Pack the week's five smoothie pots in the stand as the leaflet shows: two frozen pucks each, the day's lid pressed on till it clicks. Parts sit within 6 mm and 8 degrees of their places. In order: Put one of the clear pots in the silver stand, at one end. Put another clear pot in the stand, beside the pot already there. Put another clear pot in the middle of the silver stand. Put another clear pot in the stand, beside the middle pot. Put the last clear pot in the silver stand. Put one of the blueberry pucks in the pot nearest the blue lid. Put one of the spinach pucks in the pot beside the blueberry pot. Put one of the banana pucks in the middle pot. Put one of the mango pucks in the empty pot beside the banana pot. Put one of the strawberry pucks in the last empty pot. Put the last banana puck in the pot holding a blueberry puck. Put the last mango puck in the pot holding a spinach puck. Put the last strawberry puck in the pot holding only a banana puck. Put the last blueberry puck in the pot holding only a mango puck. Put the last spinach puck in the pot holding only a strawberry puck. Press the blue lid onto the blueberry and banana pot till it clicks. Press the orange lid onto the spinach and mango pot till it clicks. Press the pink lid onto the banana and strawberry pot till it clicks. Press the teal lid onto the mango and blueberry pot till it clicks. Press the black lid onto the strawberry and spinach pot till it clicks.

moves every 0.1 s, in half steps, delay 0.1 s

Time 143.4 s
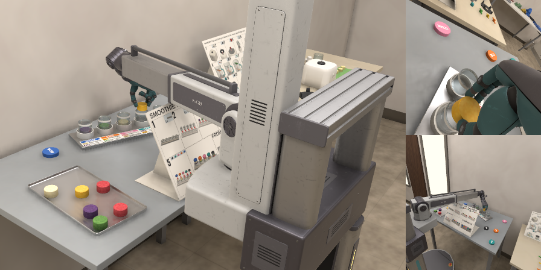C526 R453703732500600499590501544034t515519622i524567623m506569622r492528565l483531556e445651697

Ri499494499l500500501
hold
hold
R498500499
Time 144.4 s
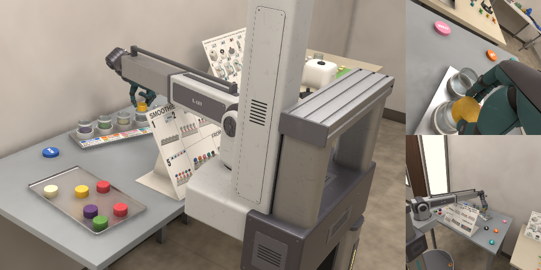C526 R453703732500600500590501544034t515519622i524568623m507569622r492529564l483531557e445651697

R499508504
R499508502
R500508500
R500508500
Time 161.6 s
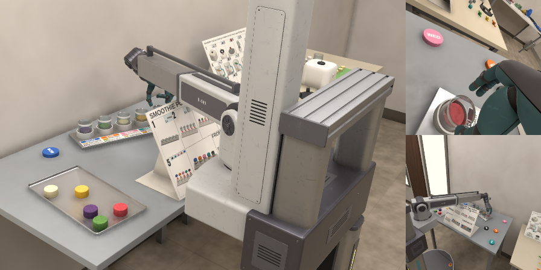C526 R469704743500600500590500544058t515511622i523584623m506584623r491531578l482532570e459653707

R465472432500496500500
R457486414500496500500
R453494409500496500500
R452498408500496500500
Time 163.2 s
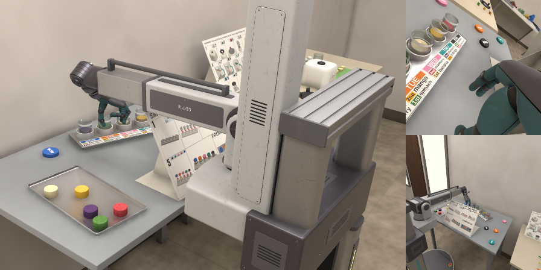C526 R432698670500600500584500554058t515511622i523584623m506584623r491532578l482532570e432646640

R455500410500496500500
R455502413497496500500
R457506417497496500500
R454510418499496502500
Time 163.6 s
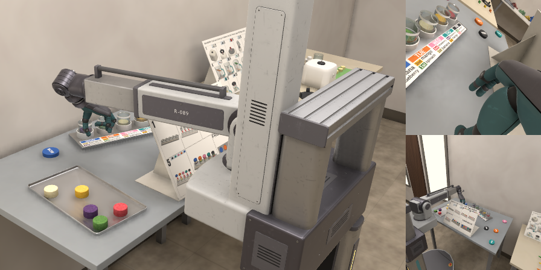C526 R422698650500600501583499556058t515511622i523584623m506584623r491532578l482532570e425647623

R454512415499494502500
R455512413498492499500
R461512413498492499500
R464514412497492500500
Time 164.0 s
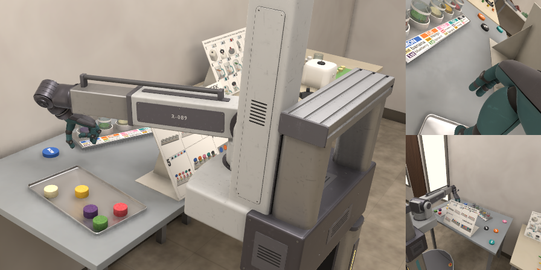C526 R412700631500600501580499560058t515511622i523584623m506584623r491532578l482532570e417648606

R465518414497492500500
R465522411499492502500
R467522412499490502500
R466524416497488500500
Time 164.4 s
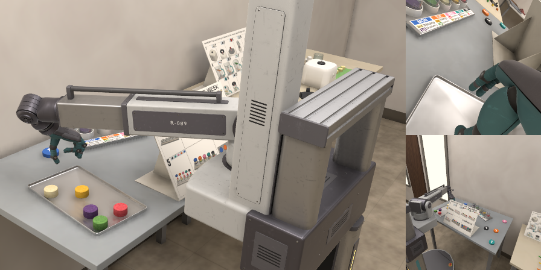C526 R405704611500600501576499565058t515511622i523584623m506584623r491532578l482532570e411652588

R466532422497488500500
R473556441
R482574462
R490566484
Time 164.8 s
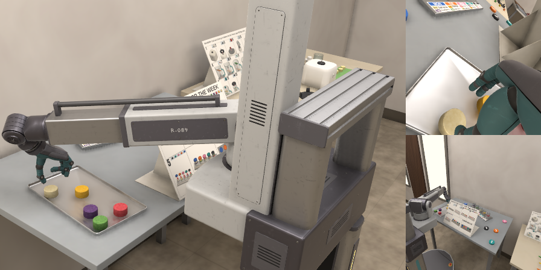C526 R398714596500600501572499570058t515511622i523584623m506584623r491532578l482532570e406659573

R494544498
R497520503
hold
hold
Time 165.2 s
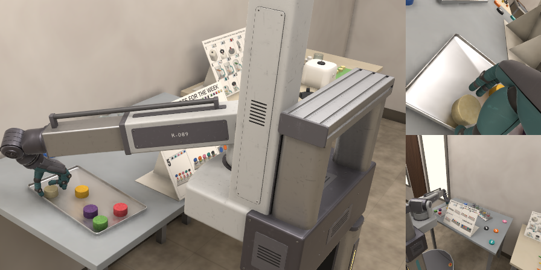C526 R397723594500600500572500570058t515511622i523584623m506584623r491532578l482532570e404668571

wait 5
Rt500503500i500495500m500497500
Rt500505500i500494500m500495500
Ri500494500
Ri500494500m500495500
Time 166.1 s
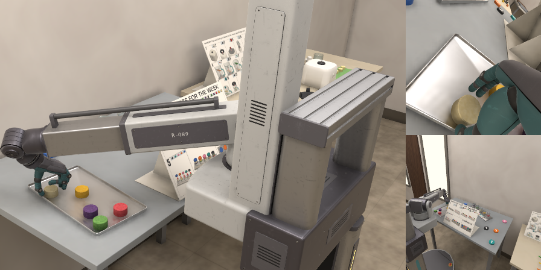C526 R397723594500600500572500570053t515513622i523581623m506582623r491532578l482532570e404667571

Rt500497500i500495500m500495500
Rt500497500i500495500
Ri500496500m500496500
Ri500496500m500496500
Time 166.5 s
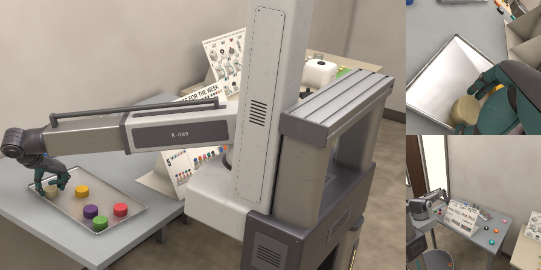C526 R397722594500600500572500570047t515513622i523574623m506576623r491532578l482532570e404667571

Ri500496500m500496500
Ri500496500m500496500
Ri500496500m500496500
Ri500496500m500496500
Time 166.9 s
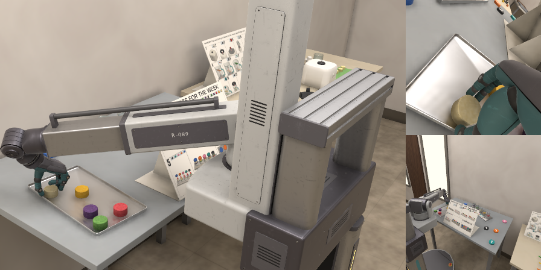C526 R397723594500600500572500570044t515512622i523570623m506571623r491532578l482532570e404667571

Ri500495500m500496500
Ri500495500m500496500
Ri500498500m500496500
Ri500501500m500496500
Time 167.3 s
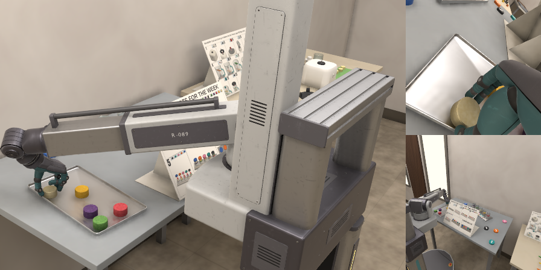C526 R397723594500600500572500570040t515511622i524565623m506566623r491532578l482532570e404667571

Rm500496500
Rt500504500i500496500m501500500
Rt500509499i500494499m500498499r500499497l501500499
Rt501513498i499492499m500496498r500499496l501499496
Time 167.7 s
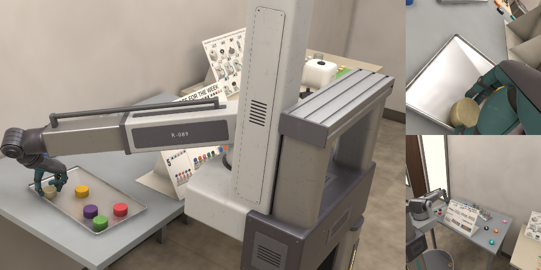C526 R397722594500600500572500570039t515511622i524565623m506564623r491532578l482532570e404667571

Rt501509498i499494499l502499496
Rr500499496l502499496
Rr500499496l502500496
R502488501i499494499r500499496l501499496
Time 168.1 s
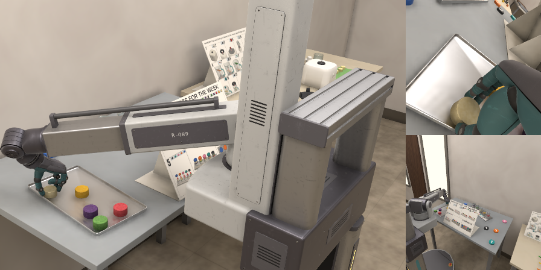C526 R397722594500600500572500570035t515515622i524564623m506564623r492530575l483531566e404667571

R503466500t500506499r500499496l501499496
R505440504r500499496l500500497
R507418511
R513420532r500499496l500500498
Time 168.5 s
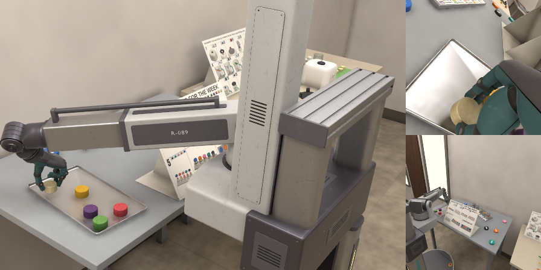C526 R398715594500600500572500570035t515514622i524564623m506564623r492529571l484530561e405661571

R522440560t500508498m500495498r500499496l500500498
R530460582t500510498i499493499r500499496
R531474591t500508498r500500496l500501499
R530478592t500509498l500501499
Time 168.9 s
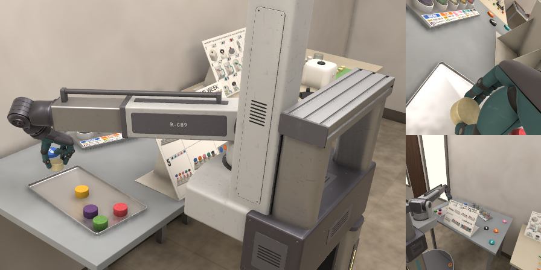C526 R402702605500600499572501570034t515514622i524564623m506564622r492528567l483530558e410650581

R532476592t500511498m500494498
R531476597r500501497
R527478598
R519484599t501511498
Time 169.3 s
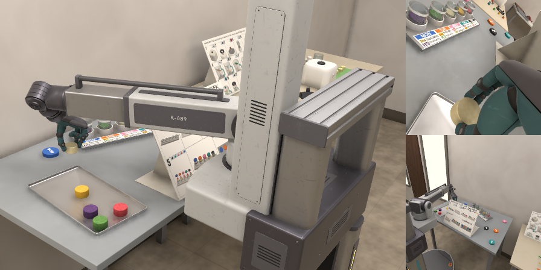C526 R409697625500600499572501570034t515515622i524563623m507563622r492528565l483531557e416645598

R510490600
R502494601
R495496603
R488500599503498500500
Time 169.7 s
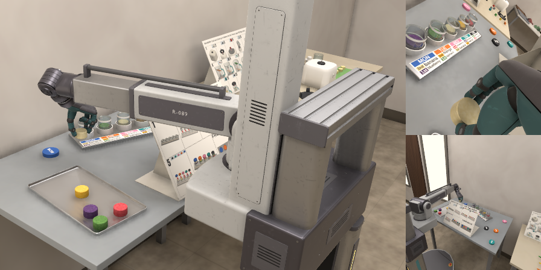C526 R412694647500600499572501570034t515515622i524563623m507563622r492529564l483531556e417643616

R483500598
R481500601
R482502600
R482504600
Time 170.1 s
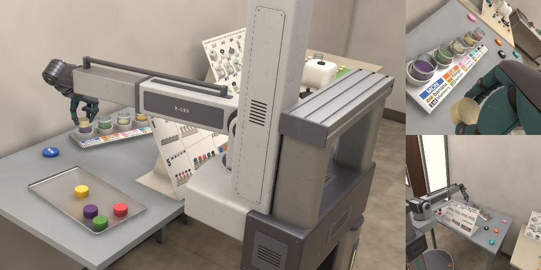C526 R409694668500600500571500570034t515515622i524563623m507563622r492529564l483531556e413643635

R481506594
R481512591
R483522590
R486532567
